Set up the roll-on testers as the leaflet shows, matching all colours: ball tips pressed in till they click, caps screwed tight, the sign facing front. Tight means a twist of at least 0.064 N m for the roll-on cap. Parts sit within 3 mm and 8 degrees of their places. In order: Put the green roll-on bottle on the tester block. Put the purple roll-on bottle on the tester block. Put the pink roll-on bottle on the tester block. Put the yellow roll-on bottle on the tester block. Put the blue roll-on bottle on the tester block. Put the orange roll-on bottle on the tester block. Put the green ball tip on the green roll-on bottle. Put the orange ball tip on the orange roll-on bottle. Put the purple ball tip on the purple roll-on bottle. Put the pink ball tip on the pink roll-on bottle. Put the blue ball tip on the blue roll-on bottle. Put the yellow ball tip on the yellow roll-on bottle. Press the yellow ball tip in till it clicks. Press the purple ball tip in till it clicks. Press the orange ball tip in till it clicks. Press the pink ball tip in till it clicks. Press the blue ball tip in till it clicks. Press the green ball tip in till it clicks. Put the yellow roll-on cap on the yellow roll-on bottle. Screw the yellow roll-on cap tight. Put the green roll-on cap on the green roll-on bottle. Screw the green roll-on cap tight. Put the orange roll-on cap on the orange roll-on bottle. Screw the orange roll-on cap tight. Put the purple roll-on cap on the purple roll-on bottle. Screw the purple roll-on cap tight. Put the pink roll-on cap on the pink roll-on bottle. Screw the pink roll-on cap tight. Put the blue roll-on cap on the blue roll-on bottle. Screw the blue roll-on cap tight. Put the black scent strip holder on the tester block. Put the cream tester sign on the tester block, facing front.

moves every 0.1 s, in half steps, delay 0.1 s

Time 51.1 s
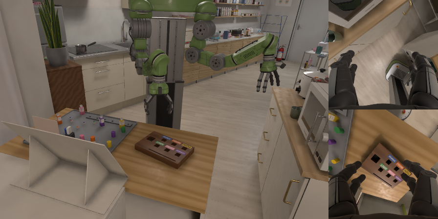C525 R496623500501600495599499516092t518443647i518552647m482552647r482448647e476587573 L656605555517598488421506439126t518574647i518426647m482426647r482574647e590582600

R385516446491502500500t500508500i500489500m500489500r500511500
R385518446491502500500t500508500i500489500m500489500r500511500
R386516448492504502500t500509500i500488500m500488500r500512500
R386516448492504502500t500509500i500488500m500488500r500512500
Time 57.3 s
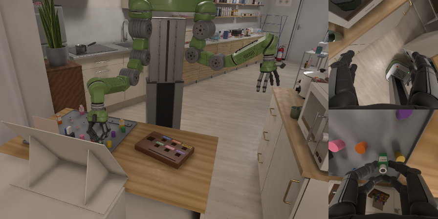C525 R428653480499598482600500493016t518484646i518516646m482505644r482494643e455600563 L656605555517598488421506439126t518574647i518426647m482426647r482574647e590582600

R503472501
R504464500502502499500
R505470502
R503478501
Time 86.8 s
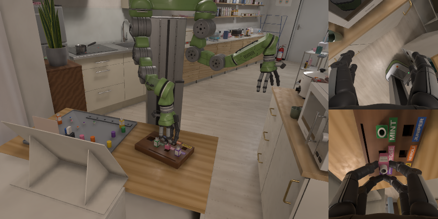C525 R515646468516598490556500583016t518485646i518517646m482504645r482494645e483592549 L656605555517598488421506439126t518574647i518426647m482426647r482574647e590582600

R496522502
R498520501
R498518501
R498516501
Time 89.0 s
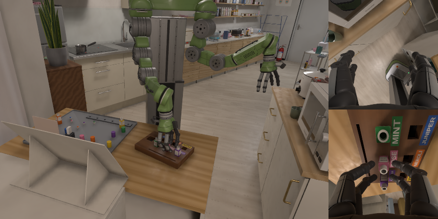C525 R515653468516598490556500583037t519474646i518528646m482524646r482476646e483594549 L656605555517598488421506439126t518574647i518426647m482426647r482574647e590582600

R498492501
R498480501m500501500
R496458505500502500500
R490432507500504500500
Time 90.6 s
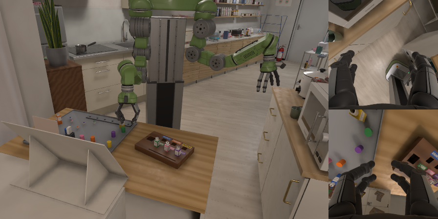C525 R458637502499599484600499492036t519474646i518526646m482526647r482475646e466603584 L656605555517598488421506439126t518574647i518426647m482426647r482574647e590582600

R433508545499536503500
R464518526501520502500
R485520510501508502500
hold
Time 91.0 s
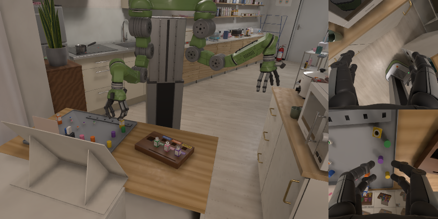C525 R444639511494598483594500465036t519474646i518526646m482526647r482475646e466605591 L656605555517598488421506439126t518574647i518426647m482426647r482574647e591582600

hold
R497500504500500500500
hold
hold
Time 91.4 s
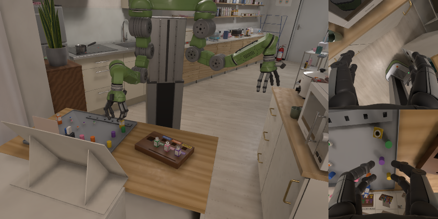C525 R443640512494598484594500465036t519474646i518526646m482526647r482475646e466606591 L656605555517598488421506439126t518574647i518426647m482426647r482574647e590582600

hold
B500501499
B502508489
B507521472
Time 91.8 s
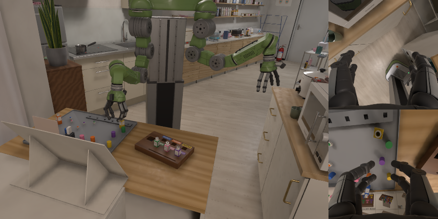C525 R443640512494598484594500465036t519474646i518526646m482526647r482475646e466606592 L656605555517598488421506439126t518574647i518426647m482426647r482574647e591582600

B512534456
B514541446
B515543444
B513538450
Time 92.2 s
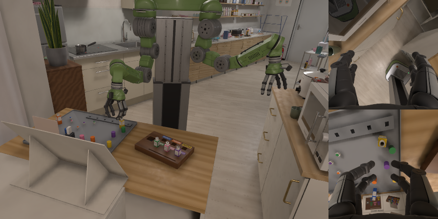C525 R442640519492598484589500454036t519474646i518526646m482526647r482475646e475606595 L659604537516598486414506449126t518574647i518426647m482426647r482574647e600583589

R496500501 B509527464
B505513482
hold
hold
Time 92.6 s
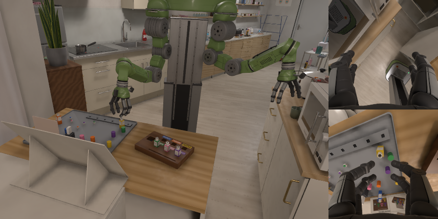C525 R446640524489598486583501444036t519474646i518526646m482526647r482475646e485606597 L663606518513598485409506459126t518574647i518426647m482426647r482574647e608582577

hold
hold
hold
hold
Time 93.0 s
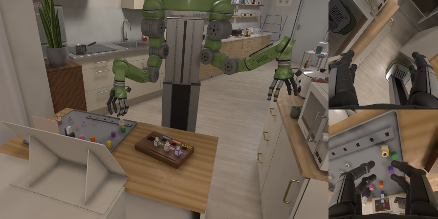C525 R443640526491598485583500444036t519474646i518526646m482526647r482475646e484606598 L660604519514598484409507458126t518574647i518426647m482426647r482574647e608582577

hold
hold
hold
R497508508
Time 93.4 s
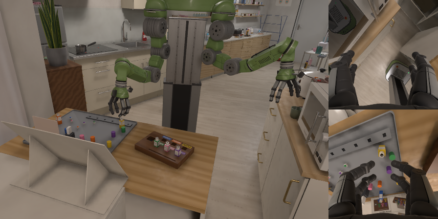C525 R445640525490598486583500444036t519474646i518526646m482526647r482475646e485606597 L662605518514598485409506458126t518574647i518426647m482426647r482574647e608582577

R502516511
R502522509
R501522504
R500514503
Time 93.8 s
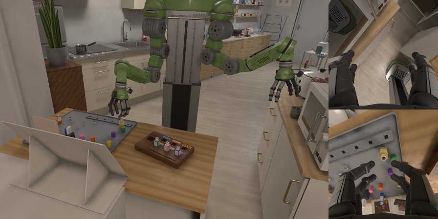C525 R444643526490598486583500444036t519474646i518526646m482526647r482475646e485607599 L661605519514598484409506458126t518574647i518426647m482426647r482574647e608582577

hold
hold
hold
R503508503
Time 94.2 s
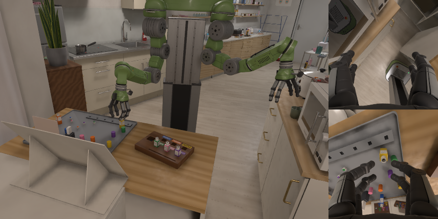C525 R444645526490598486583500444036t519474646i518526646m482526647r482475646e486607600 L661605518514598485409506458126t518574647i518426647m482426647r482574647e608582577

R504518502499502499500
R501528501
R501534501500500500500
R500530503
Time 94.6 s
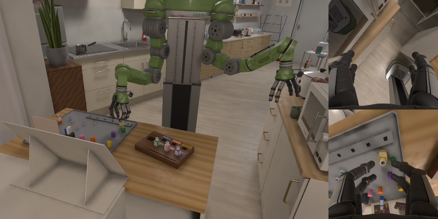C525 R445649526491598485582499443036t519474646i518526646m482526647r482475646e486609600 L661605519514598484409506458126t518574647i518426647m482426647r482574647e608582577

R500520503
R500510503
hold
hold
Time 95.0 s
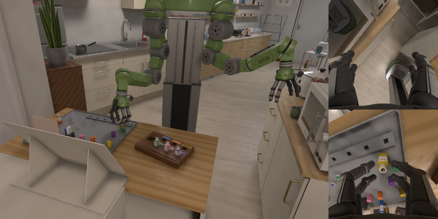C525 R445654527490599486583500444036t519474646i518526646m482526647r482475646e487610601 L661605518514598484409506458126t518574647i518426647m482426647r482574647e608582577

R499500501t500502500i500498500m500497500r500502500
Rt500505500i500496500m500495500r500505500
Ri500496500
Rt500505500i500496500m500495500r500505500
Rt500505500i500496500m500495500r500505500
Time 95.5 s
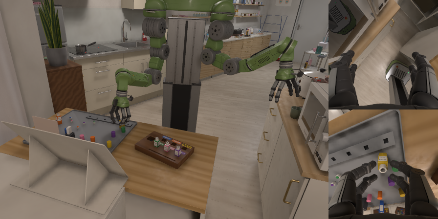C525 R445654526490598485583500444028t519478646i518523646m482522647r482478646e487610601 L661605518514598484409506458126t518574647i518426647m482426647r482574647e608582577

Rt500505500i500496500m500495500r500505500
Rt500505500i500496500m500495500r500505500
Rt500505500i500496500m500495500r500505500
Rt500499500i500501500m500495500r500505500
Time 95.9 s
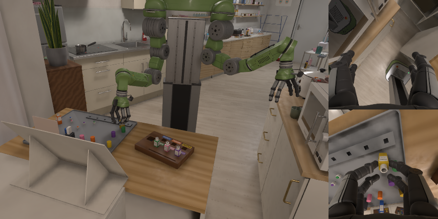C525 R445654526490598485583500444020t519483647i518519646m482517647r482484646e487610601 L661605518514598484409506458126t518574647i518426647m482426647r482574647e608582577

Rm500495500r500505500
Rt500504499i500495499m500496499r500503499
Rt500512496i500486495m500489495r500510495
Rt500517493i500478491m500482490r500517490
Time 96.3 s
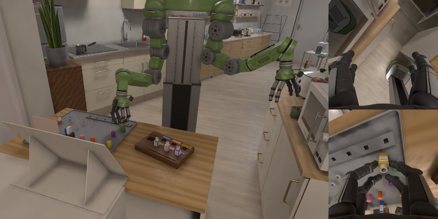C525 R445654526490598486583500444020t519483647i518519647m482511646r482489646e487610601 L661605518514598484409506458126t518574647i518426647m482426647r482574647e608582577

R500496503t500517493i500476490m500483491r500518491
R500492503i500475490
R499488501r500514493
R500484500
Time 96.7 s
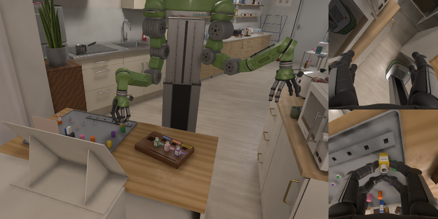C525 R445653527490598485583500444016t519486646i518518646m482505643r482495643e487610601 L661605518514598484409506458126t518574647i518426647m482426647r482574647e608582577

R503474500
R503466500
R503470500
R503480500
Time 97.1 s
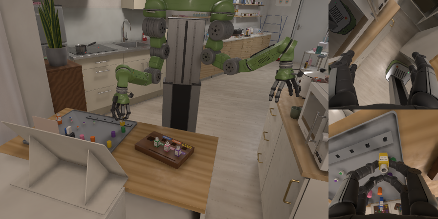C525 R445648526490598485583500444016t519486647i518518646m482505643r482495643e486609600 L661605518514598485409506458126t518574647i518426647m482426647r482574647e608582577

hold
hold
R499498501
hold
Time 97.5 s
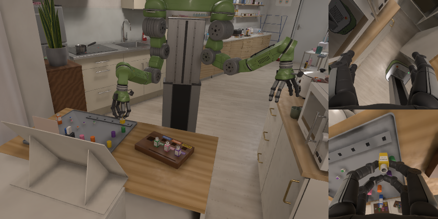C525 R446645526490598485583500444016t519486647i518518646m482505643r482495643e486608600 L661605518514598484409506458126t518574647i518426647m482426647r482574647e608582577

hold
R501488501
R507478496
R529476482
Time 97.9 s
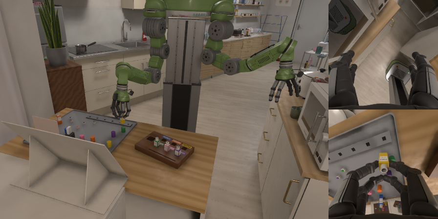C525 R446644526490598485583500444016t519486647i518518646m482505643r482495643e486608600 L661605518514598484409506458126t518574647i518426647m482426647r482574647e608582577

R554480468
R578488452
R593496439
R602498434
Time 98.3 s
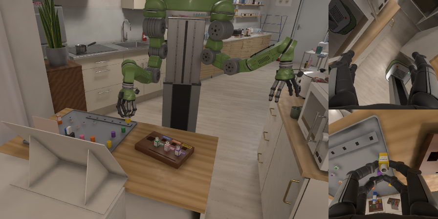C525 R457640519490598486583500444016t519486647i518518646m482505643r482495643e486606596 L661605519514598484409506458126t518574647i518426647m482426647r482574647e608582577

R605498434
R603498435
R603498435
R603498435497498497500
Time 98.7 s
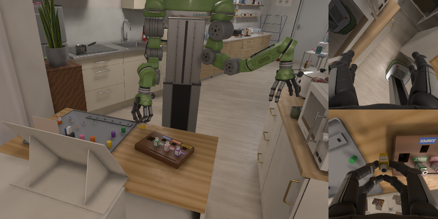C525 R480640504490598486582501443016t519486647i518518646m482505643r482495643e488606585 L661605518514598485409506458126t518574647i518426647m482426647r482574647e608582577

R603498435
R605498434
R603498433
R602496434
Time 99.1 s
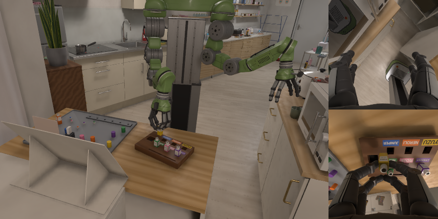C525 R503641489490598486583500444016t519486647i518518646m482505643r482495643e495603570 L661605518514598484409506458126t518574647i518426647m482426647r482574647e608582577

R599496437
R585500446
R566504457
R540512475
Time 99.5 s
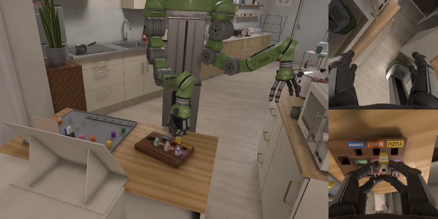C525 R524641475490598486583501444016t519486647i518518646m482505643r482495643e506596556 L662605518514598485409506458126t518574647i518426647m482426647r482574647e608582578

R515516490
R499512499
hold
hold
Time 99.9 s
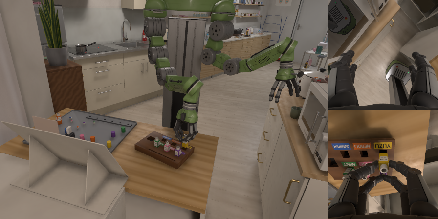C525 R530644472490598485583500444016t519486647i518518646m482505643r482495643e508594552 L661605518514598484409506458126t518574647i518426647m482426647r482574647e608582578

R499498501499500499500
hold
R499500501
R498506504
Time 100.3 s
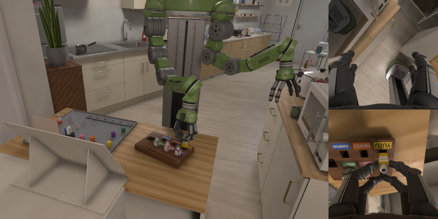C525 R530644472491598485583499444016t519486647i518518646m482505643r482495643e508594553 L661605518514598484409506458126t518574647i518426647m482426647r482574647e608582578

R498512504
R498516504
R498520504
R498522504
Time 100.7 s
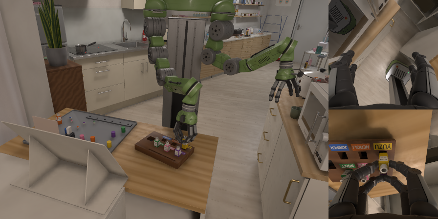C525 R530646472491598485583499444016t519486647i518518646m482505643r482495643e508595553 L661605518514598484409506458126t518574647i518426647m482426647r482574647e608582578

R500520503
R499518501
R497516503
R497508503499498499500
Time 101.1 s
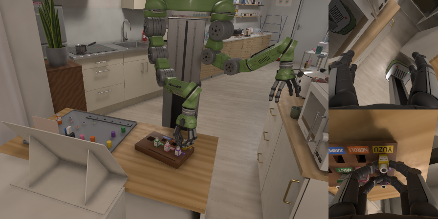C525 R530651472491598485583499444016t519486647i518518646m482505643r482495643e508596554 L661605518514598484409506458126t518574647i518426647m482426647r482574647e608582578

hold
hold
Rt500509497i500488496m500493497r500507497
Rt500499500i500499500m500499500r500501500
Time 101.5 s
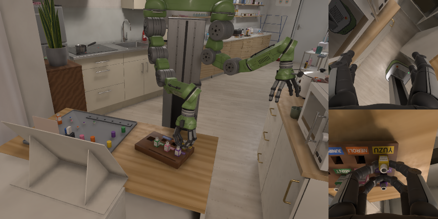C525 R530652472492598484583498445016t519486647i518518646m482505643r482495643e508597554 L661605519514598484409506458126t518574647i518426647m482426647r482574647e608582578

Ri500501500m500501500r500499500
Rt500498500i500501500m500501500r500499500
Rt500498500i500502500m500502500r500498500
Rt500498500i500502500m500502500r500498500
Rt500492499i500508499m500512501r500488501
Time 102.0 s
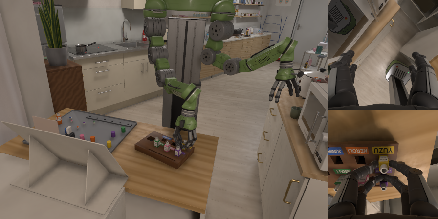C525 R530653472492598484583498445021t519483647i518520647m482508644r482492644e508597554 L661605518514598484409506458126t518574647i518426647m482426647r482574647e608582578

Rt500492500i500509500m500515502r500485502
Ri500506500m500514502r500486502
Ri500501500m500509501r500491501
Ri500498500m500505501r500495501
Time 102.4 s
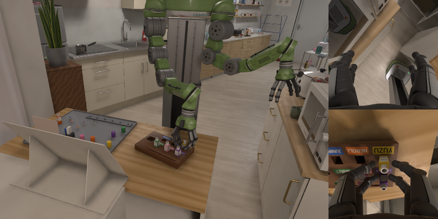C525 R530653472492598484583498445037t519475647i518528647m482521646r482479646e508597554 L661605518514598484409506458126t518574647i518426647m482426647r482574647e608582578

hold
R499492501
R499480501
R499458501
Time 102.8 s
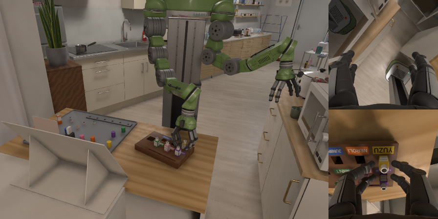C525 R530652472492598484583498445036t519474647i518526647m482526647r482475646e508597554 L661605518514598485409506458126t518574647i518426647m482426647r482574647e608582578

R498434504
R479428503
R442440501501502501500
R405460499500502503500
